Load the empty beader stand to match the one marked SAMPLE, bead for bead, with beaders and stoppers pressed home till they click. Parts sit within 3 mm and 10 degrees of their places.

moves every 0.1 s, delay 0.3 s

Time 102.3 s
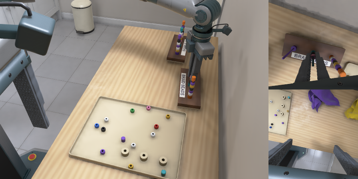C543 R461574295499600500481500402128e403533238 L559649430500600500520500402014e490574480

hold
hold
L498495501
L498489501
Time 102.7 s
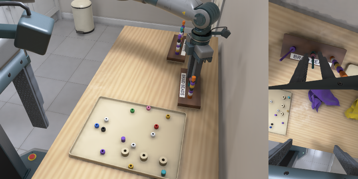C543 R461574295499600500481500402128e403533238 L559651430500600500520500402029e490575479

L499478501
L499469500
L499460499
L498456498
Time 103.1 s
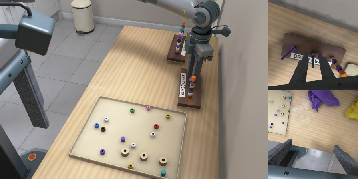C543 R461574295499600500481500402128e403533238 L559649430500600500520500402029e490574480

L495459494500498500500
L491467489500496500500
L484480480500493500500
L478491470500489500500e503495491
